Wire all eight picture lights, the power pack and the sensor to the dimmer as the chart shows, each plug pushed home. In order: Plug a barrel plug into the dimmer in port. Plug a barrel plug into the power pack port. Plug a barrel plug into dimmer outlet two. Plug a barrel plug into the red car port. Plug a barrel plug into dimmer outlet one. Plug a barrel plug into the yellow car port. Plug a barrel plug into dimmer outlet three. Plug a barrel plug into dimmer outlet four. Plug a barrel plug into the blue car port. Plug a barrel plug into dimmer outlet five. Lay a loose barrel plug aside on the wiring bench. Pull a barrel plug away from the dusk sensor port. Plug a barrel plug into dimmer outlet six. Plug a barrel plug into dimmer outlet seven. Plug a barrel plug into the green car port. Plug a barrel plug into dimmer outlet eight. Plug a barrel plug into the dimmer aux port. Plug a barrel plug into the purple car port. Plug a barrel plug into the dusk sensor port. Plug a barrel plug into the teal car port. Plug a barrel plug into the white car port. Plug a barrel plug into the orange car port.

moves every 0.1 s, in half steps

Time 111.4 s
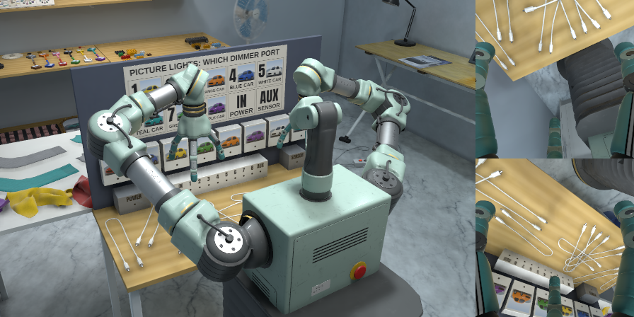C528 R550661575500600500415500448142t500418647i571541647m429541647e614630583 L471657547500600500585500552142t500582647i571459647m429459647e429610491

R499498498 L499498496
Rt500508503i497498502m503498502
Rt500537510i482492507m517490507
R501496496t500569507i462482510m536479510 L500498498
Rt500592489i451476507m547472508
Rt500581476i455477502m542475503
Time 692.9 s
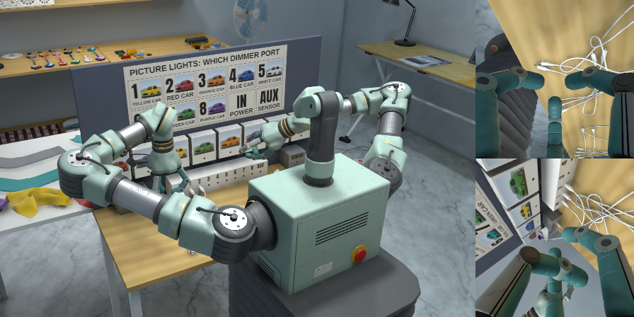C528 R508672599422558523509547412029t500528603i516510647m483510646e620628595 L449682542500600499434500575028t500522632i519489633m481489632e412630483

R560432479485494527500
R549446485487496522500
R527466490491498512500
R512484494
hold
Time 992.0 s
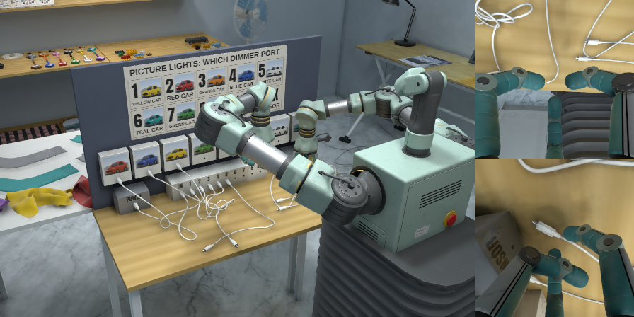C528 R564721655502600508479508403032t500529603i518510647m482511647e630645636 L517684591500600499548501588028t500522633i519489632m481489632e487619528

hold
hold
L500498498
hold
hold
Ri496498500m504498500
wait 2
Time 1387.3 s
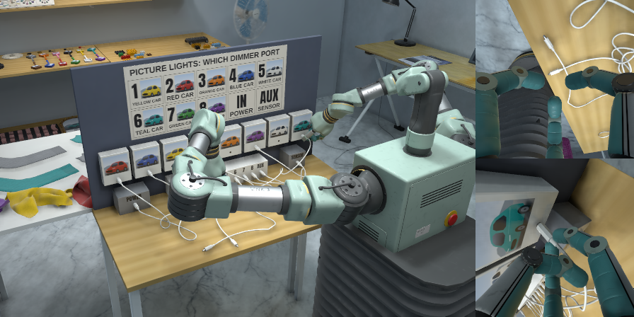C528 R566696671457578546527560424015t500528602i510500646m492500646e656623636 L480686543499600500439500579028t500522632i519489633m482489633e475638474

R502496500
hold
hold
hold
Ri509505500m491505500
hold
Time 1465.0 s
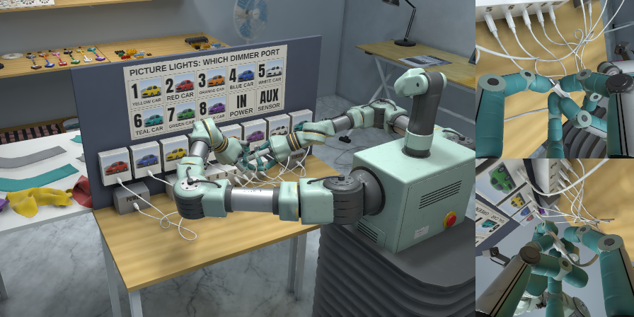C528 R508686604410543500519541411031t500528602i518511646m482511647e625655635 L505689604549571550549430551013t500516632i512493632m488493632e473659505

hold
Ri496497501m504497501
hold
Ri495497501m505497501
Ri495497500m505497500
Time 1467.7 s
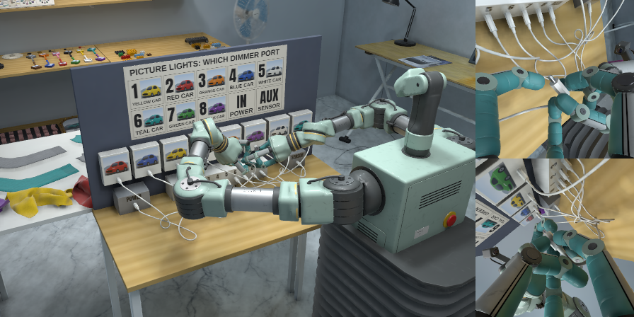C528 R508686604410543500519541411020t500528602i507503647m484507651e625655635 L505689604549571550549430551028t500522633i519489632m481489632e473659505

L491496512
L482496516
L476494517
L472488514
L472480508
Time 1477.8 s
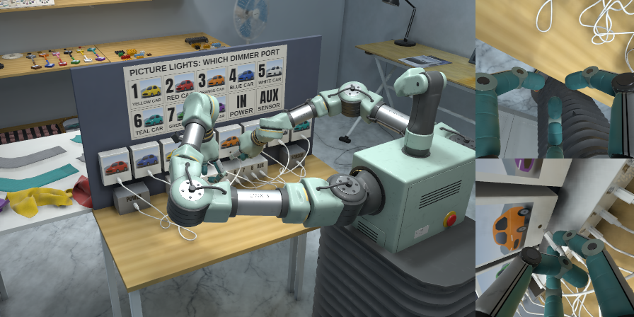C528 R498696634453569555518569430020t500528602i506502647m483507651e593634613 L476671546499599517497483598028t500522633i519489632m481489632e475641472

R499496504
hold
hold
hold
hold
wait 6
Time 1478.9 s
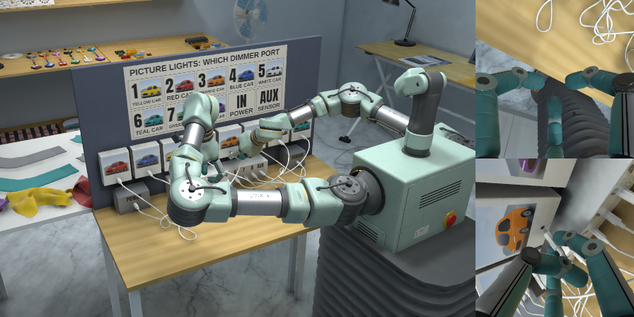C528 R498696635452568555517569430020t500528602i506502647m483507651e593634613 L476671546499599517497483598028t500522633i519489632m481489632e475641472

hold
hold
hold
hold
hold
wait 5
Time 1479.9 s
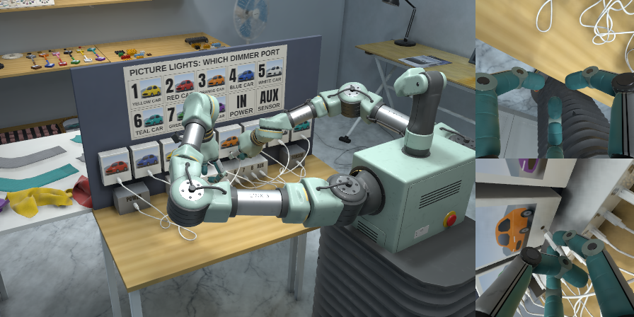C528 R498696635452568555517569430020t500528603i506502647m483507651e593634613 L476671546499599517497483598028t500522633i519489632m481489632e475641472

hold
R502496500
R501496502
R501498506
R501498506
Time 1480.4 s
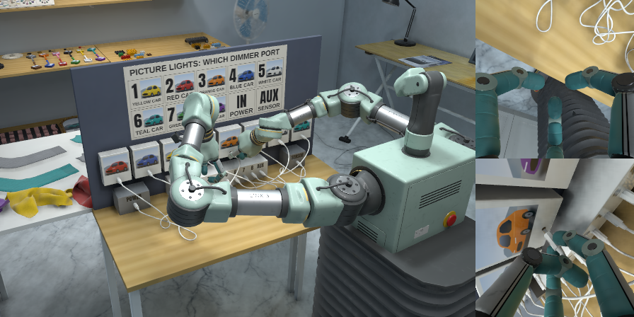C528 R498696636452568555517569430020t500528602i506502647m483507651e593635613 L476671546499599517497483598028t500522633i519489632m481489632e475641472

R501498506
R501496506
R503496507
R502496509
R500496508
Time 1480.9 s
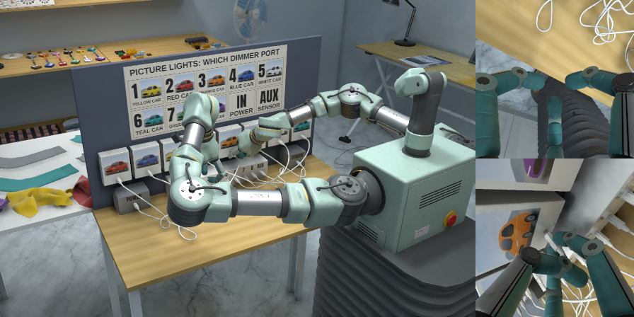C528 R497696637452568555517569430020t500528603i506503647m483508651e593635613 L476671546499599517497483598028t500522633i519489632m481489632e475641472

R500496510
R500496510
hold
hold
hold
Rt500499498i505503500m496503500
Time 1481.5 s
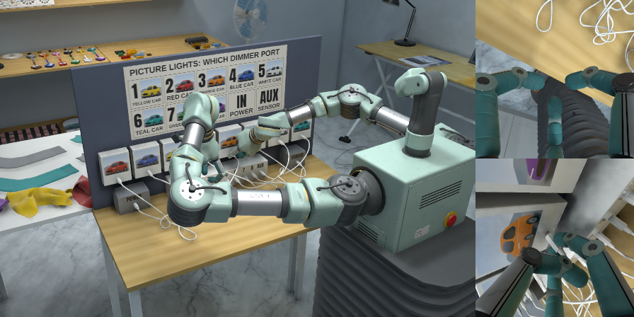C528 R497696638452568555517569430021t500528602i505504647m483509652e593636613 L476671546499599517497483598028t500522633i519489632m481489632e475641472

Rm496504500
Rt500500499
Ri505503500m496504499
Rt500501501i505502500m495503499
Rt500500502i505502500m497501499
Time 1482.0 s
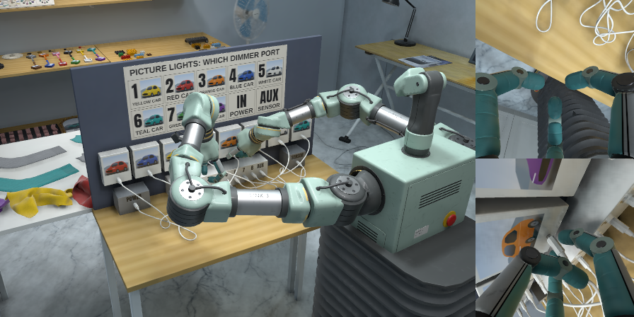C528 R497696639452568555517569430031t500528601i512508646m477515651e593636613 L476671546499599517497483599028t500522633i519489632m481489632e475641472

Rt500500501i506503500m501498498
Rm503497498
Ri504502500m504497498
Rm504498497
hold
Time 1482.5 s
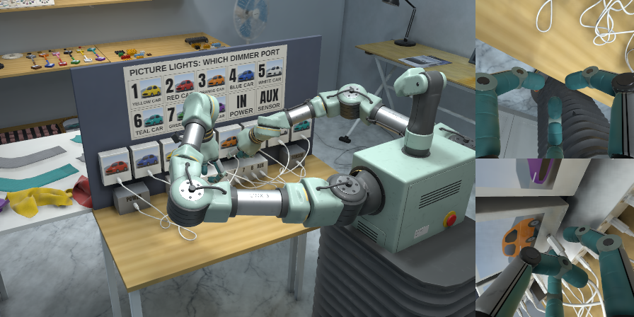C528 R497696638452568555517569430032t500528602i518510646m480511648e593636613 L476671546499599517497483598028t500522633i519489632m481489632e475641472

Rm503498497
Rm504498497
Rm504498497
Rm504498498
Rm503499500
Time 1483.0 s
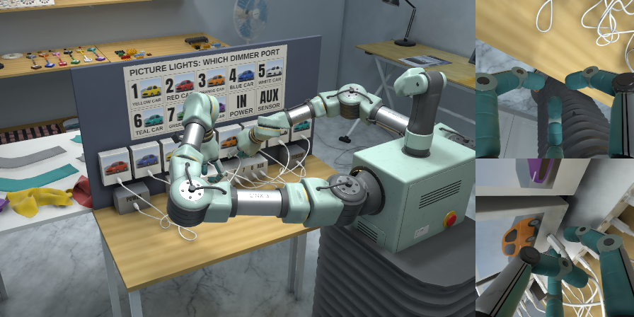C528 R497696638452568555517569430030t500528602i518510646m483510645e593636613 L476671546499599517497483598028t500522633i519489632m481489632e475641472

R506496499m503499501
hold
Rm501500501
Rm500501501
Rm498502501
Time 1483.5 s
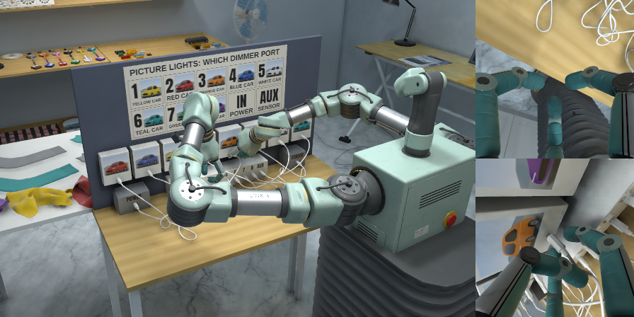C528 R497695638452568555517569430030t500528602i518510646m483510647e593636613 L476671546499599517497483598028t500522633i519489632m481489632e475641472

Rm497502501
Rm497502500
R505496497497500497500m499501499
R507496489491496494500m500499499
R510494482485494492500m501499499
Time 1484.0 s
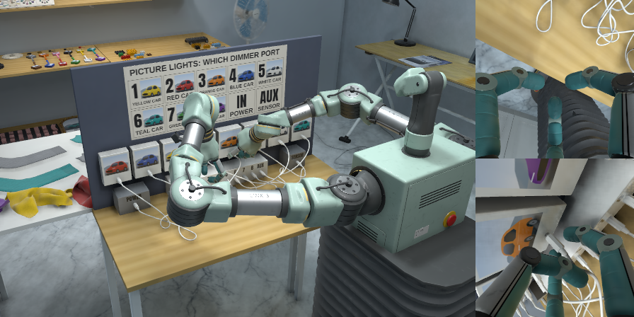C528 R497695637453571553520567428032t500528602i518510646m481511647e593635613 L476671546499599517497483598028t500522633i519489632m481489632e475641472

R511494480483494492500
R510494482485494492500m501499500
R507496489491496496500
hold
R504498499
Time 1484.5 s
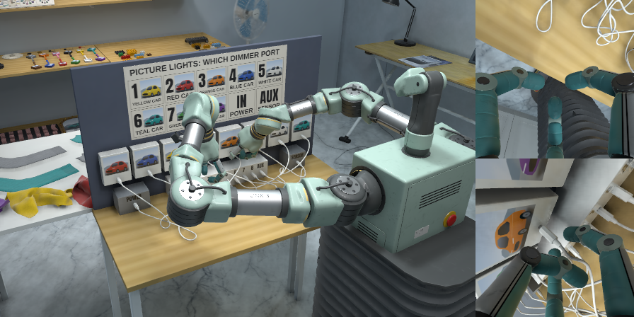C528 R499695635454577545524560424031t500528602i518510646m482510647e595635614 L476671546499599517497483598028t500522633i519489632m481489632e475641472

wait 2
R505496497
R503496495
hold
R503496497
hold
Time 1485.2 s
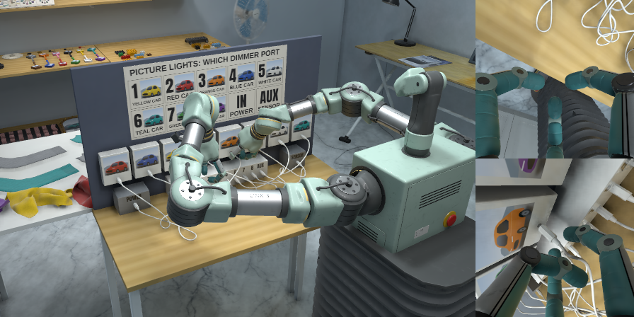C528 R499695634454577545524560424031t500528602i518510646m482510647e595635614 L476671546499599517497483598028t500522633i519489632m481489632e475641472

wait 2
Ri491495501m509495501
hold
Ri491495500m510494499
Ri494496499
Ri496498499m507496498
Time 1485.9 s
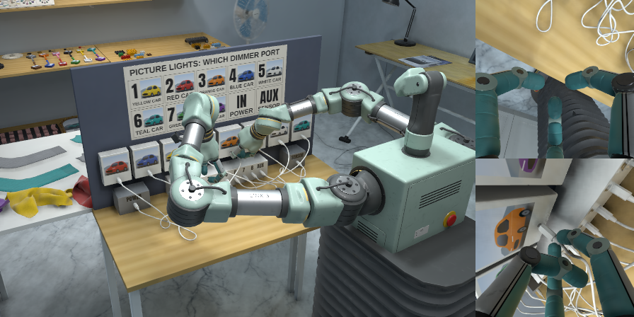C528 R499695634454577545524560424018t500528602i510505647m490505647e595634614 L476671546499599517497483598028t500522633i519489632m481489632e475641472

Ri496498499m509496497
Ri494497498m511495496
Ri492497497m512495495
Rt500500499i489496496m512495494
Ri487497494m512496493
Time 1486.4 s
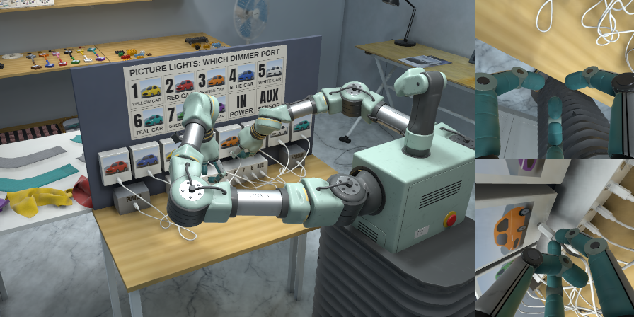C528 R499695634454577545524560424015t500528602i510504648m493503648e595634614 L476671546499599517497483598028t500522633i519489632m481489632e475641472

Ri484497492
hold
hold
Rt500500501i504502500m494503500
Ri507504500m491505500
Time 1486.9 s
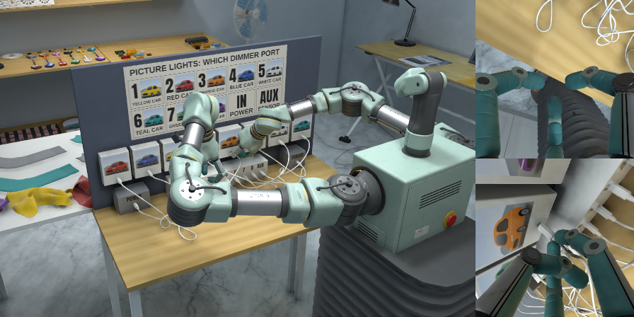C528 R499695634454577545524560424015t500528601i509504647m491503647e595634614 L476671546499599517497483598028t500522633i519489632m481489632e475641472

Ri510505500m491505499
Ri507504501m493505500
Ri501501500m499501500
Rt500500499i497500500m502500501
Rt500500498i497499499m504499500
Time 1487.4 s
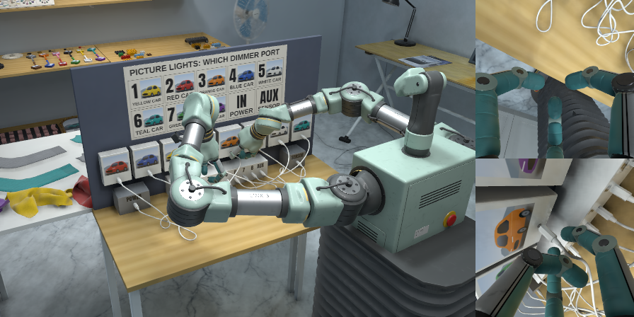C528 R499695634454577545524560424027t500528602i515508647m484508647e595634614 L476671546499599517497483598028t500522633i519489632m481489632e475641472

hold
hold
Rt500500501
hold
R503498497t500500502
R503500497
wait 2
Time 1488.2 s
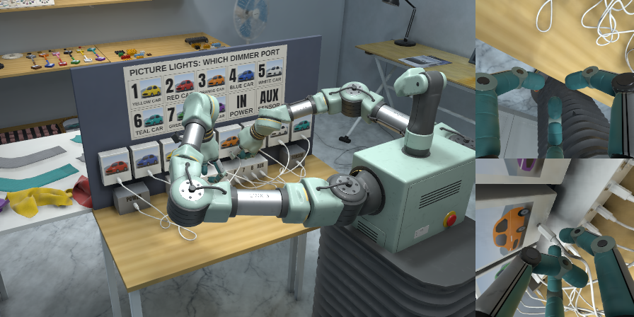C528 R499695634454577545524560424024t500528602i514507647m487508647e594635614 L476671546499599517497483598028t500522633i519489632m481489632e475641472

hold
hold
Ri493497500m507496500
hold
Ri494497500
Rm506497498
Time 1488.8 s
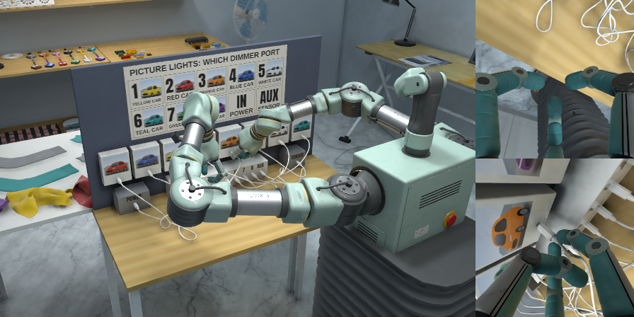C528 R499695634454577545524560424018t500528602i509505648m490505648e594635614 L476671546499599517497483598028t500522633i519489632m481489632e475641472

Ri495497498m508496497
Ri492496496m510495495
Rt500500499i490496495m511495494
Rt500500498i488496493m512495492
Ri486496493
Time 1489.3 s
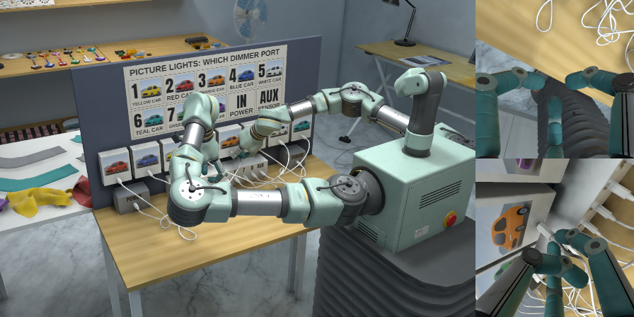C528 R499695634454577545524560424015t500528601i509503647m492503647e594635614 L476671546499599517497483598028t500522633i519489632m481489632e475641472

Ri484497492m513496492
hold
hold
R501498502
R500498502
R498500501
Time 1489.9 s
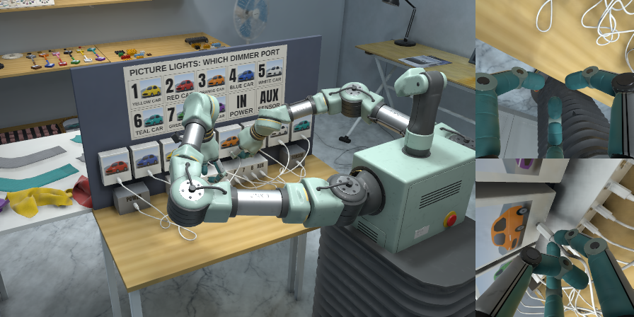C528 R498696634454577545524560423015t500528601i508503647m491503647e594635614 L476671546499599517497483598028t500522633i519489632m481489632e475641472

R497500503
R499500506
R498498508
R500496510
R499496512i499500500m503501500
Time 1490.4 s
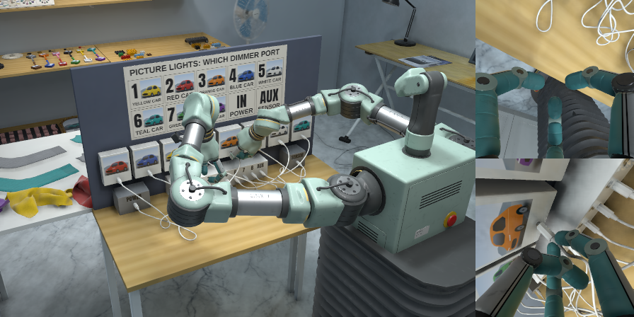C528 R498696634454577545525559423016t500528600i508505647m491504647e593636613 L476671546499599517497483598028t500522633i519489632m481489632e475641472

Rt500500501m505501500
Ri498498499m507500499
Rt500500502i495496498m509497497
R501496502i493495496m511494494
Ri490494495m511491493
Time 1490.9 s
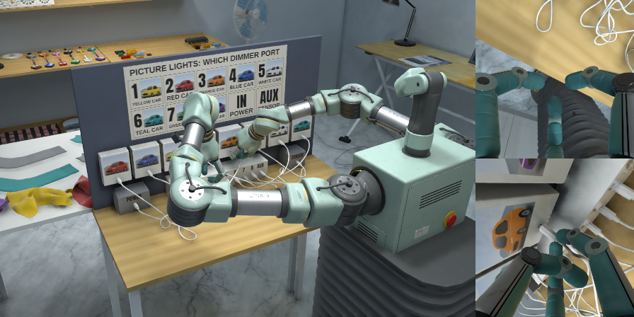C528 R497696635454577545525559423017t500528603i510505648m492506648e593636613 L476671546499599517497483598028t500522633i519489632m481489632e475641472

hold
hold
Rt500500498i506504500m492505500
Ri509506499m492506499
Rt500500499m492507499
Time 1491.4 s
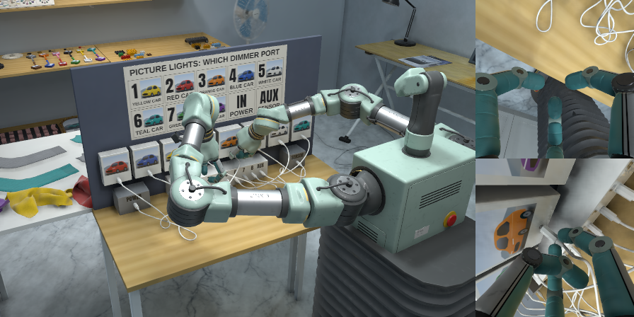C528 R497696635454577545524560423024t500528601i514507647m487508647e593636613 L476671546499599517497483598028t500522633i519489632m481489632e475641472

Ri507504500m492506500
Rt500500501i501501500m498501500
Rt500500501i498500500m500499500
Rt500500501m502497500
hold
hold
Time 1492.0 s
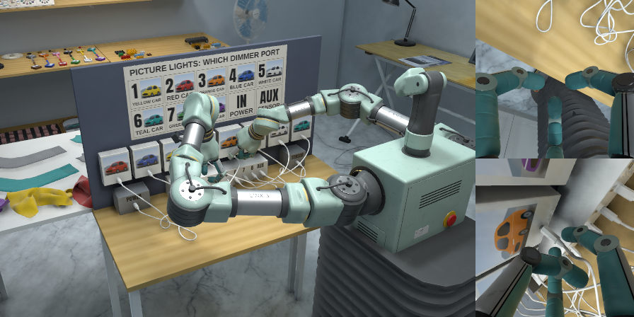C528 R497696635454577545524560424027t500529602i516509647m484509647e593636613 L476671546499599517497483598028t500522633i519489632m481489632e475641472

R505500495i499500500
R506502491
R508502492
hold
hold
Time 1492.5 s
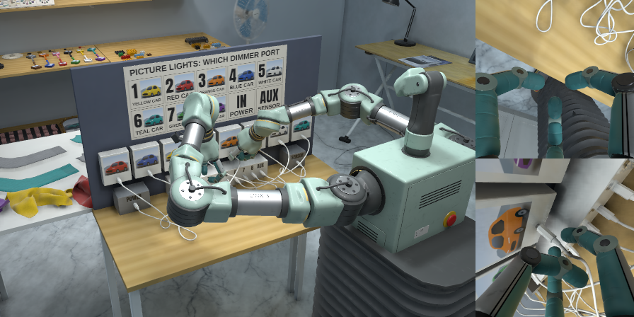C528 R498697634454577545524560424027t500529602i515509647m485509646e594636614 L476671546499599517497483598028t500522633i519489632m481489632e475641472

hold
hold
R503498497
hold
R503500497
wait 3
Ri492495500m508495500
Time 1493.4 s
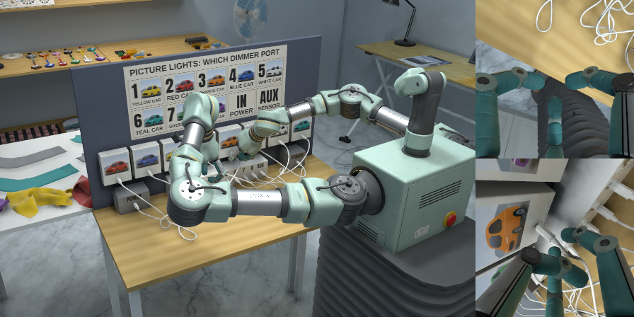C528 R498697634454577545524560424026t500528602i515509647m485509647e594636614 L476671546499599517497483598028t500522633i519489632m481489632e475641472

hold
hold
hold
Ri495498499m506498499
Ri493498498m508497498
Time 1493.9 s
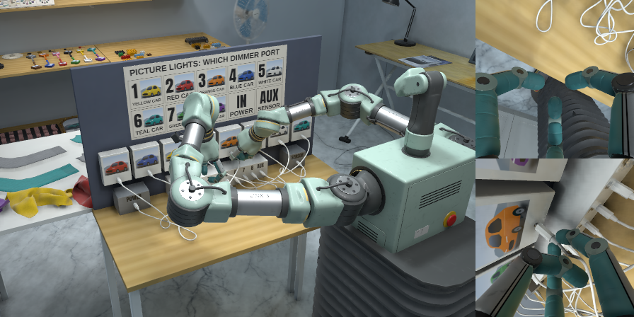C528 R498697634454577545524560424017t500528602i509505648m491505648e594636614 L476671546499599517497483598028t500522633i519489632m481489632e475641472

Ri491497497m510496496
Rt500500498i489497495m512496494
Rt500500499i488496494m513496493
Ri487497492m514496491
hold
hold
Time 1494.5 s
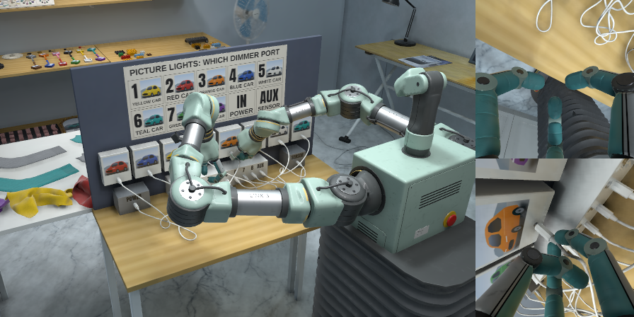C528 R498697634454577545524560424015t500528601i508504647m492504647e594636614 L476671546499599517497483598028t500522633i519489632m481489632e475641472

hold
R501496502
hold
R501496504
R501498506
R498498508
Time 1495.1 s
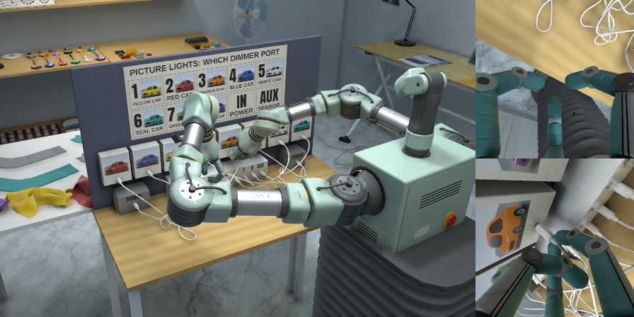C528 R497697634454577545524560423015t500528601i508504647m492504646e593636613 L476671546499599517497483598028t500522633i519489632m481489632e475641472

R498498510
hold
R500498510
hold
hold
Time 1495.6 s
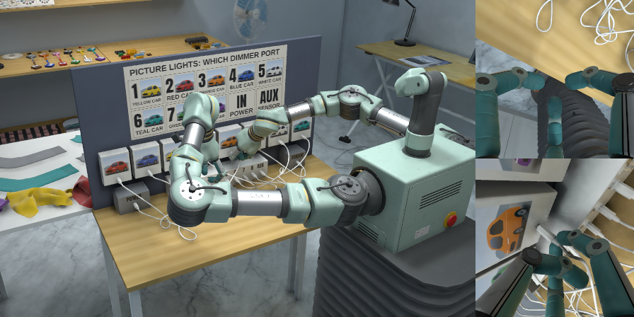C528 R497697634454577545525559423017t500528601i509506647m492506647e593637613 L476671546499599517497483598028t500522633i519489632m481489632e475641472

Rt500500501i497496499m501496500
Ri496494499m502494500
Ri494491498m503492499
Rt500500499i492491497m505491498
Ri491490495m507490495
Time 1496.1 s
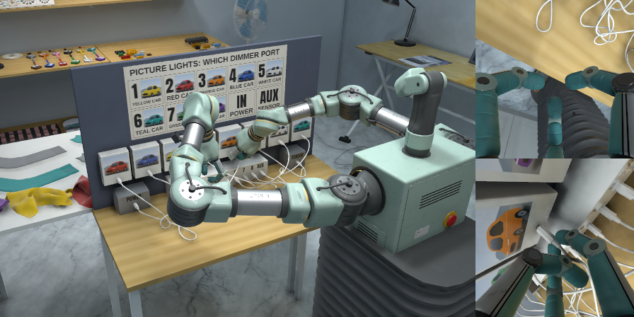C528 R497697635454577545525559423016t500528602i508504648m491504648e593637613 L476671546499599517497483598028t500522633i519489632m481489632e475641472

Ri490491494m509491494
hold
hold
hold
hold
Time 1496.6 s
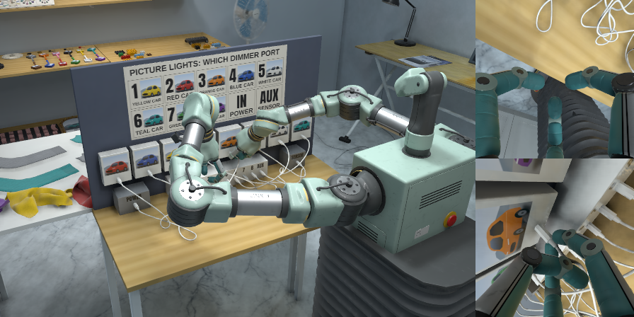C528 R497697635454577545525559423014t500528601i507501647m490501647e593637613 L476671546499599517497483598028t500522633i519489632m481489632e475641472

R502498509
R500498510
hold
R500498510
hold
hold
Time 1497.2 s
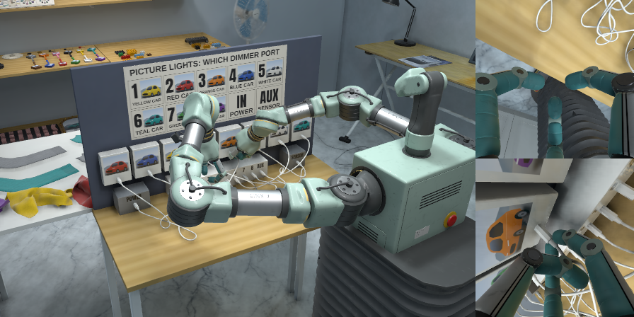C528 R496698635454577545525559423014t500528601i507501647m491501647e593638613 L476671546499599517497483598028t500522633i519489632m481489632e475641472

R500496510
hold
Rt500500501i500504499m503504499
Ri501506498m505507498
Ri502508499m507508497
Ri500504497m509505495
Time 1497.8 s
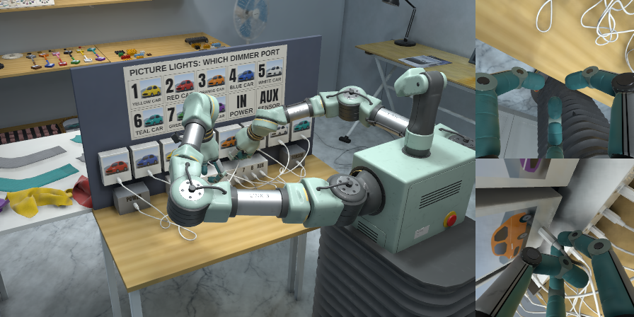C528 R496697637454577545524560424019t500528602i509509646m493510647e592638613 L476671546499599517497483599028t500522633i519489632m481489632e475641472

Ri508507499m497506498
Rt500500499i510505500m490503499
Ri507502501m486499500
R505496497m488499502
Ri501498501m495499502
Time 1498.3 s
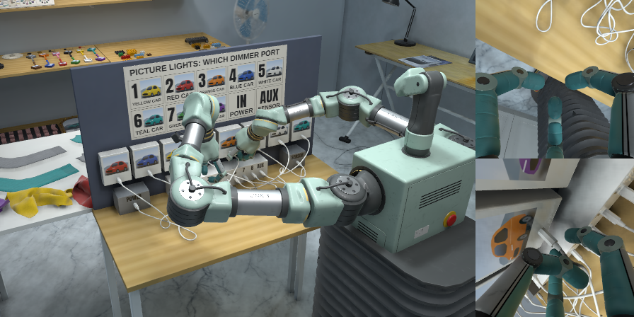C528 R496697637454577545524560424032t500528601i517513646m482511646e592638613 L476671546499599517497483598028t500522633i519489632m481489632e475641472

Rm499499501
Rt500500501i501498500
hold
Rt500500501
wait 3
R510488494
R515476487
